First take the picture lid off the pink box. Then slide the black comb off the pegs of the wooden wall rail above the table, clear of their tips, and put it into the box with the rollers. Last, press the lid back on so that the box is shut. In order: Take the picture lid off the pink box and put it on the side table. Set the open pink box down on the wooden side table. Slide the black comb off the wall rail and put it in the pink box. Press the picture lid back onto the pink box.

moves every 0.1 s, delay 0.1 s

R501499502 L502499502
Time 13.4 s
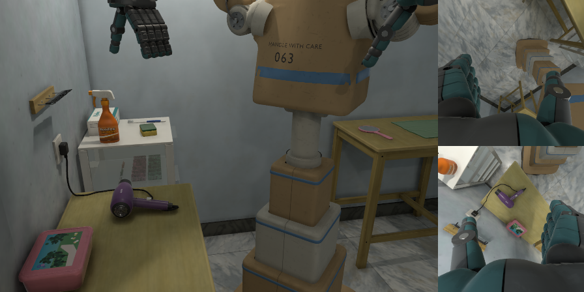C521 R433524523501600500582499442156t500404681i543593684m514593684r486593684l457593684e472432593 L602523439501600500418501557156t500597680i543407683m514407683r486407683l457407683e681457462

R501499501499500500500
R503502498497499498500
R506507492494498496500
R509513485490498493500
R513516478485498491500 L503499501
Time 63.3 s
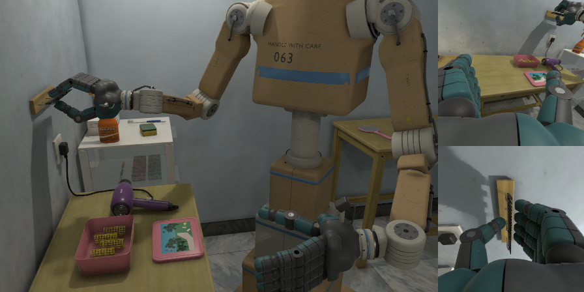C521 R378559514400493494507400501016t500475680i543517683m514517683r486517683l457517683e482583588 L523613404401508513511484598156t500597680i543406684m514406684r486406684l457406684e626583466

Rt500504500i500496500m500496500r500496500l500496500
Rt500504500i500495500m500495500r500495500l500495500
Rt500504500
Rt500504500i500495500m500495500r500495500l500495500
Rt500504500
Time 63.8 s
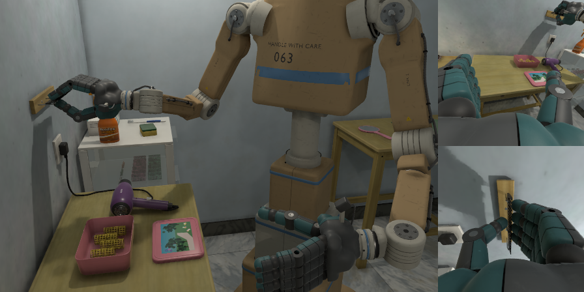C521 R378559514400493494507400501005t500480680i543511683m514511683r486511683l457511683e482583588 L523613404401508513511484598156t500597680i543406684m514406684r486406684l457406684e626583465

Rt500504500
Rt500504500r500501500l500501500
Rt500504499i500498499m500498499r500498499l500498499
R502498500t500512494i500494497m500494497r500494497l500494497
Rt500520490i500490496m500490496r500490496l500490496
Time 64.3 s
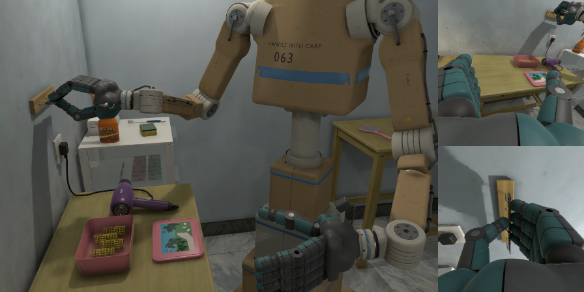C521 R378559514400493494507400501000t500483680i543509683m514509683r486509683l457509683e482583588 L523613404401508513511484598156t500597680i543406684m514406684r486406684l457406684e626583465

Rt500522488i500490495m500489495r500489495l500489495
Rt500521490i500490496
hold
R502496500t500520491
R502490500
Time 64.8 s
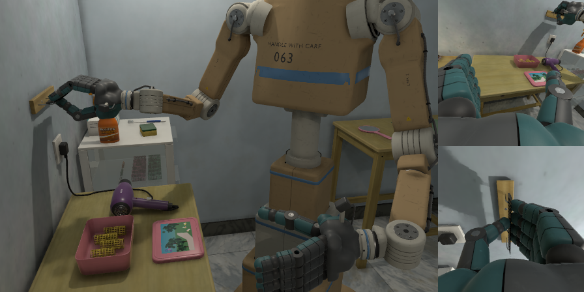C521 R378559513400493494507400500000t500485678i543508683m514508683r486508683l457508683e482583588 L523613404401508513511484598156t500597680i543406684m514406684r486406684l457406684e626583465

R506487500500501500500
R513490499500503500500
R522494496499505500500
R528496493499507501500
R530498487500508501500
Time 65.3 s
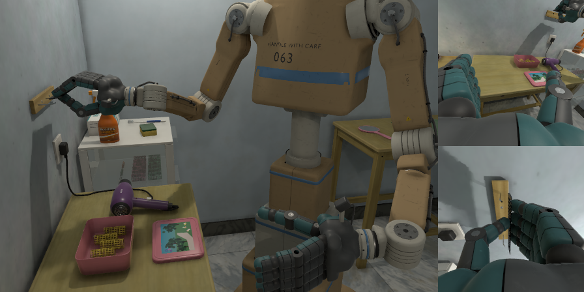C521 R384556512400493499507400501000t500485679i543508683m514508683r486508683l457508683e489587580 L523613404401509512511484598156t500597680i543406684m514406684r486406684l457406684e626583466

R529502479500509500500
R528506470500510498500
R527513463500509495500
R525520463499507491500
R520526468499504486500
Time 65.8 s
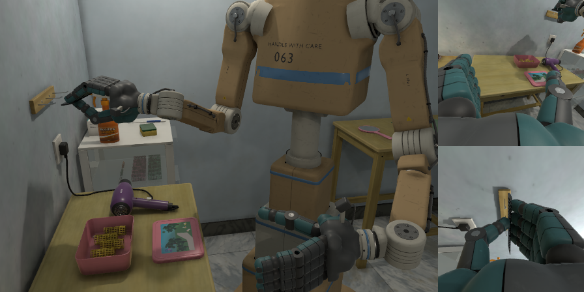C521 R399561497401498515502400499000t500485679i543508683m514508683r486508683l457508683e506588551 L523614404401508512511484598156t500597680i543406684m514406684r486406684l457406684e626583466

R514529474499501482500
R511530477498500481500
R510530478498499481500
R510530478498499481500
R510530478498499481500
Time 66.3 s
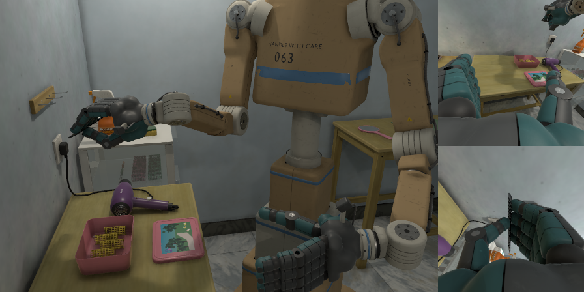C521 R407578482406530517470405502000t500485679i543508683m514508683r486508683l457508683e506584538 L523613404401508512511484598156t500597680i543406684m514406684r486406684l457406684e626583466

R509530478498499481500
R509530478498500481500
R509530478498500481500
R510530478498499481500
R510531478497499481500
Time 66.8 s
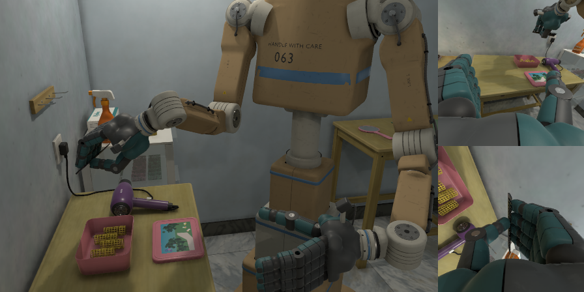C521 R413596469422560516440421505000t500485679i543508683m514508683r486508683l457508683e498578529 L523613404401508512511484598156t500597680i543406684m514406684r486406684l457406684e626583466

R509531477497499481500
R509530477498499481500
R509529479498499481500
R509529479497499481500
R508529482497499484500
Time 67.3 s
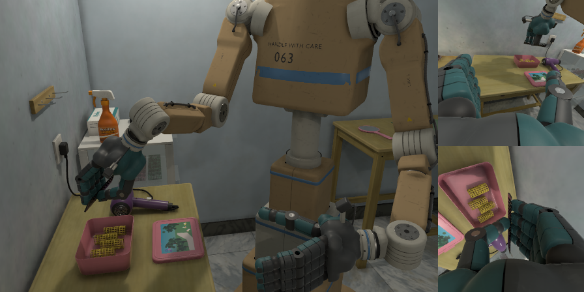C521 R418614456447584513416446507000t500485679i543508683m514508683r486508683l457508683e487568521 L523614404401508512511484598156t500597680i543406684m514406684r486406684l457406684e626583466

R506528487498500488500
R504526492498500492500t500519491i500489495m500489495r500489495l500489495
R502522496498499496500
R500515500
R500506502499499499500
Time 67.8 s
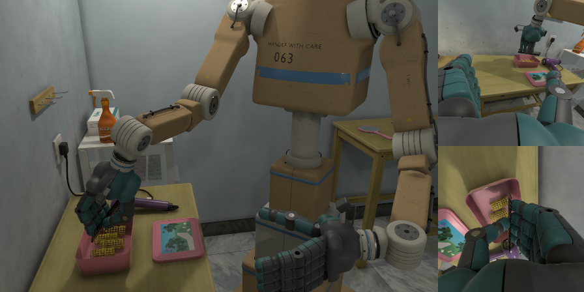C521 R421629450461591512409460509000t500485679i543507683m514507683r486507683l457507683e483563517 L523614404401508512511484598156t500597680i543406684m514406684r486406684l457406684e626583466

hold
hold
hold
hold
R499498503
hold
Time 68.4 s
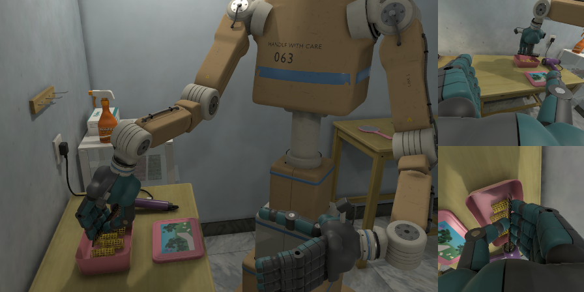C521 R421630450462592511408461508000t500485679i543507683m514507683r486507683l457507683e483563517 L523614404401508513511484598156t500597680i543406684m514406684r486406684l457406684e626583466

hold
hold
R500504502
R500511502
R500515502
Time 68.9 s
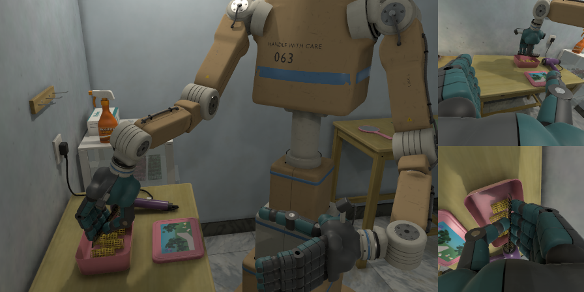C521 R420633450462592511408461508000t500485679i543507683m514507683r486507683l457507683e483562517 L523613404401508513511484598156t500597680i543406684m514406684r486406684l457406684e626583466

R501514502
R501512502
R501510502
R501505502
hold
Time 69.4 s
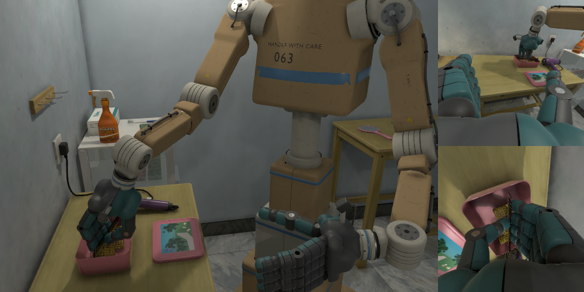C521 R420640450462592511408461508000t500485679i543507683m514507683r486507683l457507683e483561516 L523613404401508513511484598156t500597680i543406684m514406684r486406684l457406684e626583466

hold
hold
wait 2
R500499502
R500501502t500518492
R500502502
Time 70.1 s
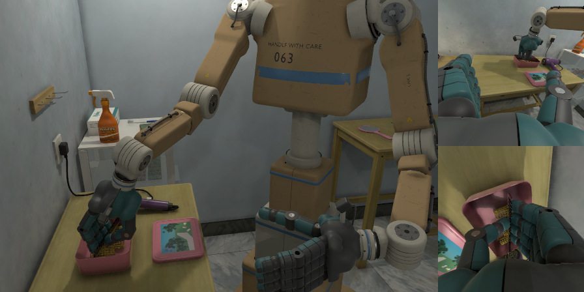C521 R420640450462592511408461508000t500485679i543507683m514507683r486507683l457507683e483561515 L523613404401508513511484598156t500597680i543406684m514406684r486406684l457406684e626583466

R501503502
R501503503
R501497503
hold
hold
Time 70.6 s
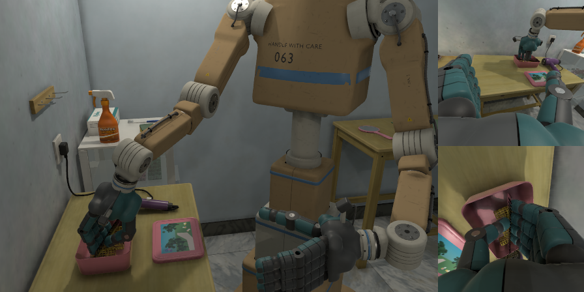C521 R420641450462592511408461508000t500485679i543507683m514507683r486507683l457507683e483561515 L523614404401508513511484598156t500597680i543406684m514406684r486406684l457406684e626583466

hold
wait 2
Rt500515494i500492496m500491496r500491496l500491496
R501497502t500506498i500497499m500497499r500497499l500497499
Rt500499500i500501500m500501500r500501500l500501500
hold
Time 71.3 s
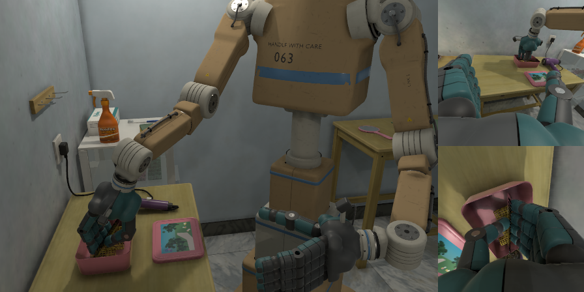C521 R420641450462592511408461508000t500484679i543508683m514508683r486508683l457508683e483561515 L523613404401508513511484598156t500597680i543406684m514406684r486406684l457406684e626583466

Rt500499500i500502500m500502500r500502500l500502500
Rt500498500i500502500m500502500r500502500l500502500
Rt500495500i500506500m500506500r500506500l500506500
R501496503t500490500i500511500m500511500r500511500l500511500
R501487503t500492501
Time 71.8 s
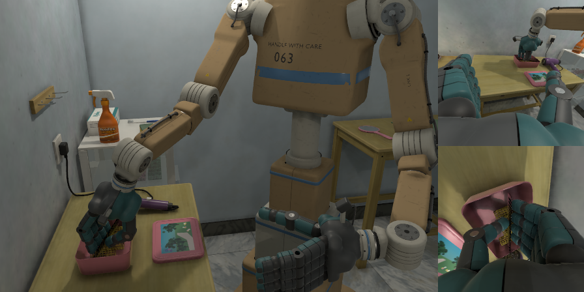C521 R420640450462592511408461508009t500479679i543515683m514515683r486515683l457515683e483561515 L523614404401508513511484598156t500597680i543406684m514406684r486406684l457406684e626583466

R501478503t500497501i500504500m500504500r500504500l500504500
R503472503t500494501i500506500m500506500r500506500l500506500
R507471504t500490500i500510500m500510500r500510500l500510500
R514475507500499498500t500484500i500516500m500516500r500516500l500516500
R521481509500498496500t500497500i500502500m500502500r500502500l500502500
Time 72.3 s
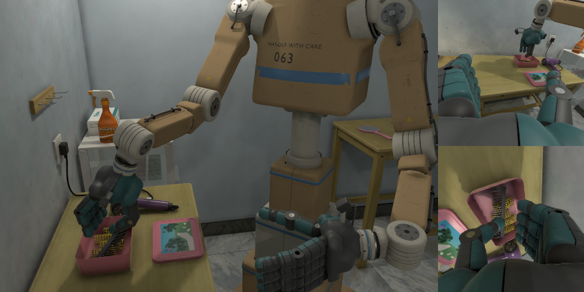C521 R423628451463592510408462508034t500469680i543528684m514528683r486528683l457528684e485566520 L523613404401508513511484598156t500597680i543406684m514406684r486406684l457406684e626583466

R528491513500496494500t500495500i500503500m500503500r500503500l500503500
R532499515500494493500t500493500i500505500m500505500r500505500l500505500
R532504516499494492500t500487500i500513500m500513500r500513500l500513500
R532505515499494491500t500482500i500517500m500517500r500517500l500517500
R532506515500494491500t500480500i500518500m500518500r500518500l500518500
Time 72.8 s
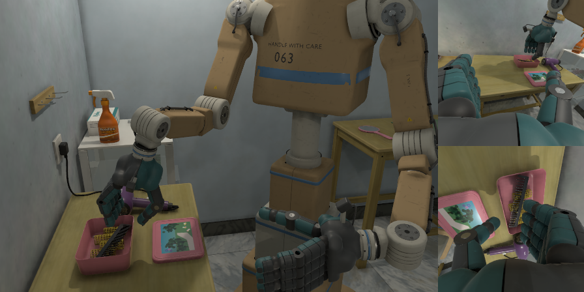C521 R440627458474596504403474499058t500457680i543541684m514541684r486541684l457541684e493576529 L523613404401508513511484598156t500597680i543406684m514406684r486406684l457406684e626583466

R533506515500494491500t500479500i500519500m500519500r500519500l500519500
R533506515500494491500t500479500i500519500m500519500r500519500l500519500
R532505515500494491500t500479500i500519500m500519500r500519500l500519500
R530505515499495491500t500478500i500519500m500519500r500519500l500519500
R528506513499495492500t500479500i500518500m500518500r500518500l500518500
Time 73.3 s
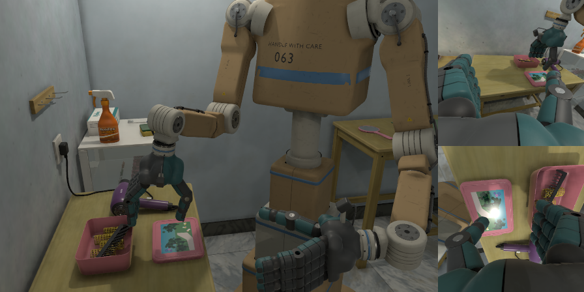C521 R458630465489599500401489489114t500429681i543569684m514569684r486569684l457569684e502582536 L523613404401508513511484598156t500597680i543406684m514406684r486406684l457406684e626583466

R522509511500496493500t500479499i500513500m500513500r500513500l500513500
R517511508500497495500t500484501i500516500m500516500r500516500l500516500
R510514506500498497500i500510501m500510501r500510501l500510501
R505515504500499498500i500506500m500506500r500506500l500506500
R502509503t500495499i500505499m500505499r500505499l500505499
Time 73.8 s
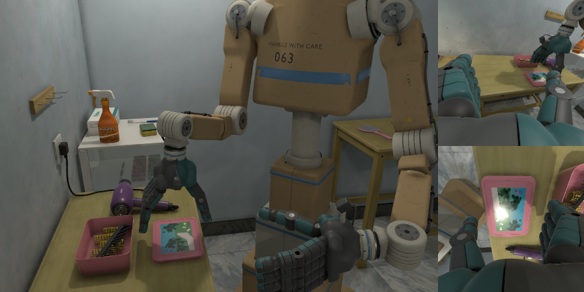C521 R466637468497600499401497484156t500407682i543589685m514589685r486589685l457589685e507585540 L523613404401508513511484598156t500597680i543406684m514406684r486406684l457406684e626583466

hold
R500498501i500504499m500504499r500504499l500504499
hold
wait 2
R499507501
R499515501
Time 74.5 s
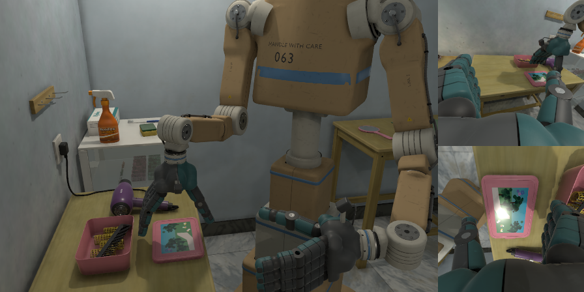C521 R466638468497600499401497484156t500403680i543593683m514593683r486593683l457593683e507585541 L523613404401508513511484598156t500597680i543406684m514406684r486406684l457406684e626583466

R499520502500499500500
R499519502
R499515502
R500510501
R500507501
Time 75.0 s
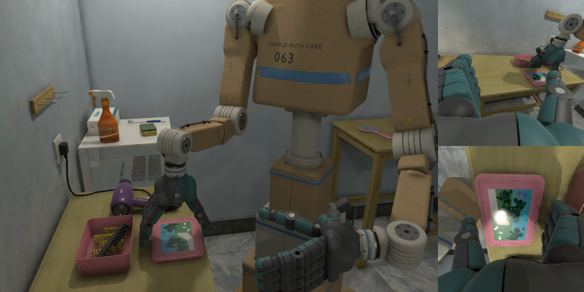C521 R465648469497600500402497483156t500403680i543593683m514593683r486593683l457593683e507585541 L523613404401508512511484598156t500597680i543406684m514406684r486406684l457406684e626583466

R500506501
R500504502
hold
hold
R500498501t500503500i500497500m500497500r500497500l500497500
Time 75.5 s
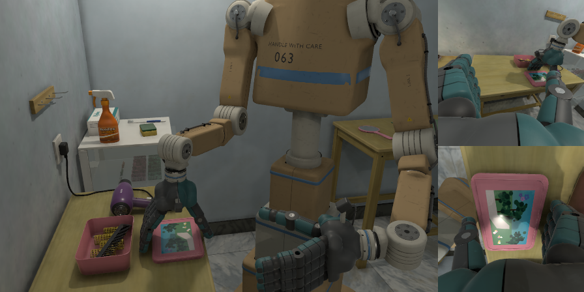C521 R466651469497600499402497483156t500403681i543593683m514593683r486593683l457593683e507585542 L523614404401508513511484598156t500597680i543406684m514406684r486406684l457406684e626583466

Rt500509500i500491500m500491500r500491500l500491500
Rt500512499i500488500m500488500r500488500l500488500
Rt500508499i500488500m500488500r500488500l500488500
Rt500500501i500501500m500501500r500501500l500501500
Rt500501502i500503500m500503500r500503500l500503500
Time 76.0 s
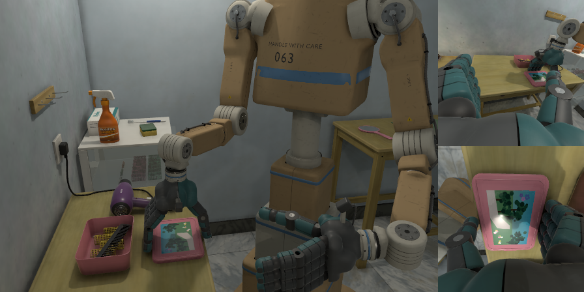C521 R466651469497600499402497483143t500411680i543580684m514580684r486580684l457580684e507585542 L523613404401508513511484598156t500597680i543406684m514406684r486406684l457406684e626583466

Rt500504502i500498500m500498500r500498500l500498500
Rt500508501
hold
Ri500499500m500499500r500499500l500499500
hold
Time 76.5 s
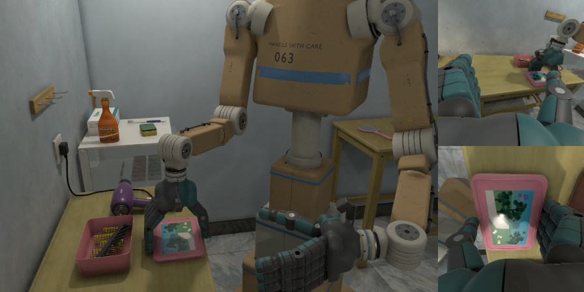C521 R466651469498600500402498483141t500412681i543579684m514579684r486579684l457579684e507585542 L523613404401508513511484598156t500597680i543406684m514406684r486406684l457406684e626583466

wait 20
R500499501
R502499502
R503499502
R503499502t500505501i500499500m500499500r500499500l500499500
Rt500506501i500498500m500498500r500498500l500498500
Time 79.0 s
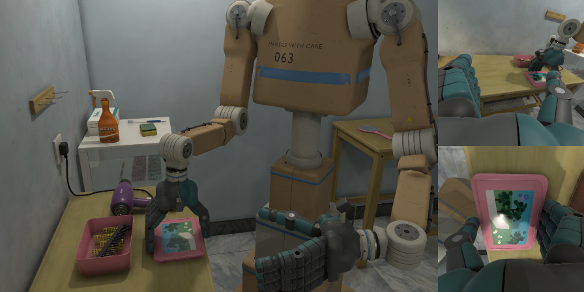C521 R467651469497600499402497483140t500414681i543580684m514580684r486580684l457580684e508586542 L523613404401508513511484598156t500597680i543406684m514406684r486406684l457406684e626583466

Rt500506502i500497501m500497501r500497501l500497501
R501499501t500507502i500496501m500496501r500496501l500496501
Rt500508502m500495501r500495501l500495501
Ri500496501
Rt500509502i500495501
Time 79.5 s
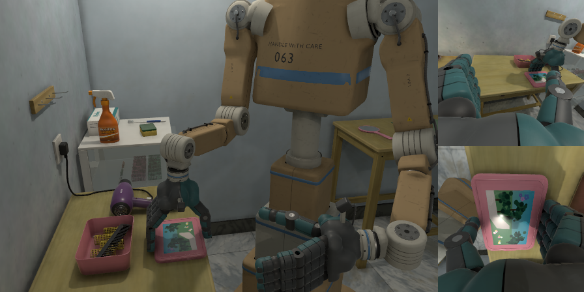C521 R467651469497600499402497483138t500415681i543579684m514579684r486579684l457579684e508586542 L523613404401508513511484598156t500597680i543406684m514406684r486406684l457406684e626583466

hold
Rt500511503m500495501r500495501l500495501
hold
Rt500513503i500494501m500494501r500494501l500494501
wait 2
Rt500515503i500493501m500493501r500493501l500493501
hold
Rt500517503
R500499501
Rt500518504i500492502m500492502r500492502l500492502
R500499501
Rt500519504i500491502m500491502r500491502l500491502
hold
R500499501500500499500t500521505i500490502m500490502r500490502l500490502
hold
Rt500523505
R500493502
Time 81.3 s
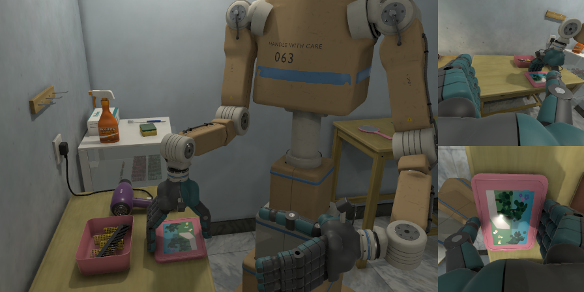C521 R467651469497600499402497483137t500416681i543579684m514579684r486579684l457579684e508586542 L523613404401508513511484598156t500597680i543406684m514406684r486406684l457406684e626583466

R501482502t500525504i500489502m500489502r500489502l500489502
R500470501
R499462500t500526504i500488502m500488502r500488502l500488502
R492462498
R481468496500500499500t500527504i500487502m500487502r500487502l500487502
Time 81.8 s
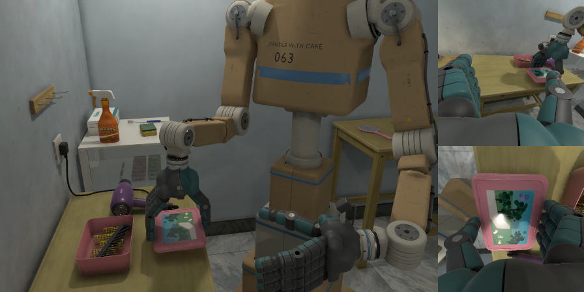C521 R467638468497600499402497483137t500416681i543579684m514579684r486579684l457579684e507585540 L523613404401508513511484598156t500597680i543406684m514406684r486406684l457406684e626583466

R467478493500500498500t500528504
R456489490500500498500
R449495488499500498500
R448497488498500498500
R448497488498501498500
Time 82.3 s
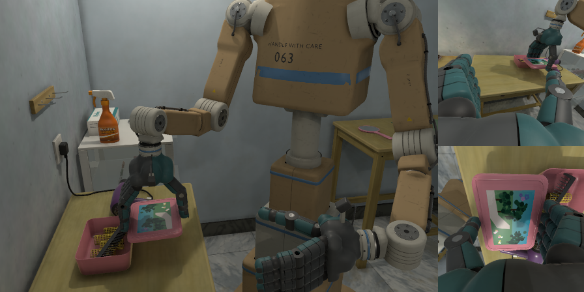C521 R446631463501600499402500483136t500417681i543579684m514579684r486579684l457579684e482575535 L523614404401508512511484598156t500597680i543406684m514406684r486406684l457406684e626583466

R448497488498501498500
R453497489
R462497491498500500500
R473500494
R484506497498500501500
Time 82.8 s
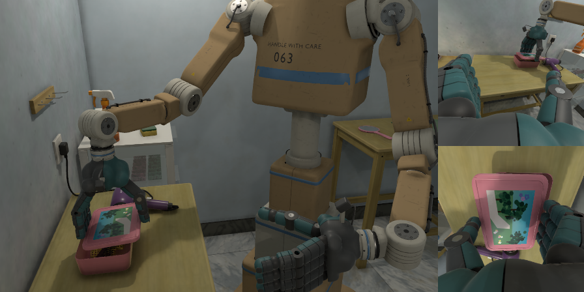C521 R421631457505600497402504483136t500417681i543579684m514579684r486579684l457579684e466557526 L523614404401509512511484598156t500597680i543406684m514406684r486406684l457406684e626583466

R492507499
R498503501
hold
hold
hold
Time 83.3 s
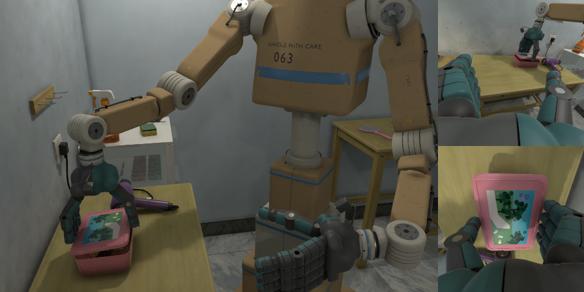C521 R418634456504600496401504483136t500417681i543579684m514579684r486579684l457579684e465555525 L523613404401508513511484598156t500597680i543406684m514406684r486406684l457406684e626583466

hold
hold
R502497501
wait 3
R502499503
R502501503499501501500
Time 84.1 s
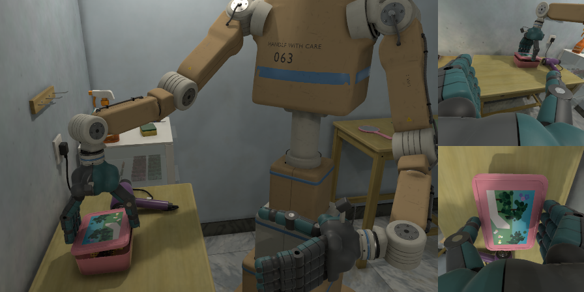C521 R418634456504600496401503483136t500417681i543579684m514579684r486579684l457579684e465556525 L523613404401508513511484598156t500597680i543406684m514406684r486406684l457406684e626583466

R501503503
R501503502
R501502502
R502502502
hold
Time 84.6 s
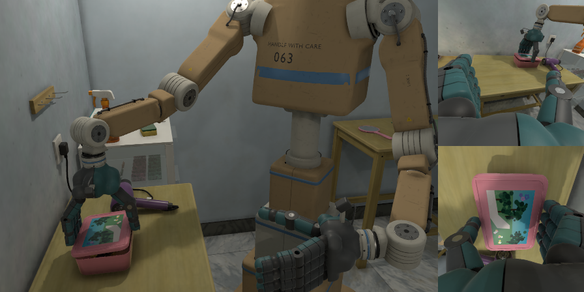C521 R418636456503600495401502484136t500417681i543579684m514579684r486579684l457579684e466556525 L523613404401508513511484598156t500597680i543406684m514406684r486406684l457406684e626583466

R503499501
R505498500
R506498499
R505498499
R505498499
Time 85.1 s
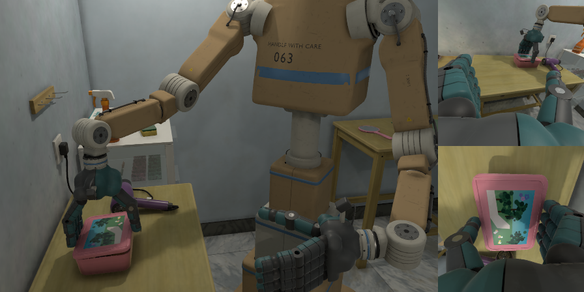C521 R419637455503600495401502484136t500417681i543579684m514579684r486579684l457579684e467557524 L523613404401508513511484598156t500597680i543406684m514406684r486406684l457406684e626583466

R505499500500500500500
R505499500501500501500
R504500500
R504500500501500502500
R504501501501500502500
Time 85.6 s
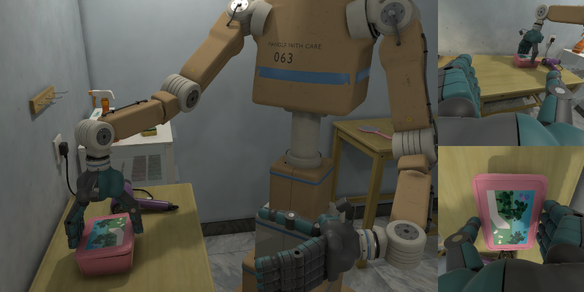C521 R421637454501600496401501484136t500417681i543579684m514579684r486579684l457579684e468557523 L523613404401508513511484598156t500597680i543406684m514406684r486406684l457406684e626583466

R504501501501500502500
R503501501501499502500
R503502502502499502500
hold
hold
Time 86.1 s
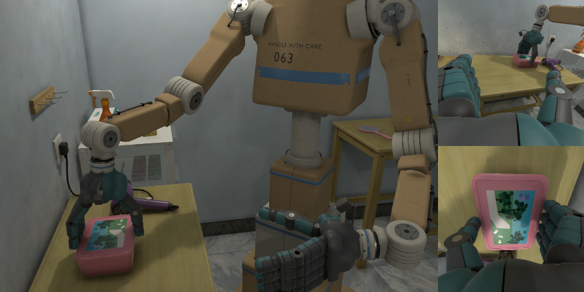C521 R422638454496600498401496484136t500417681i543579684m514579684r486579684l457579684e470559523 L523613404401508513511484598156t500597680i543406684m514406684r486406684l457406684e626583466

R500499502
hold
hold
R501502502
R501504502
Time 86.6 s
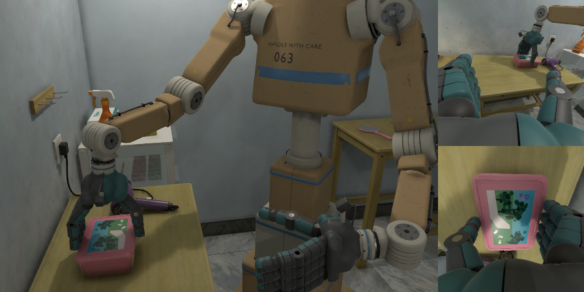C521 R422638454496600499401496484136t500417681i543579684m514579684r486579684l457579684e470558522 L523613404401508513511484598156t500597680i543406684m514406684r486406684l457406684e626583466

R501506503
R501508503
R501510503
R501511503
hold
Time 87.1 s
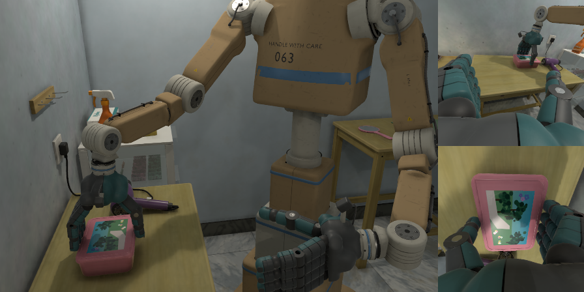C521 R422639453496600499401495484137t500416681i543578684m514578684r486578684l457578684e470557521 L523613404401508513511484598156t500597680i543406684m514406684r486406684l457406684e626583465

R502510504
R502510504
hold
hold
R502506504
R502502504t500522504i500491501m500491501r500491501l500491501
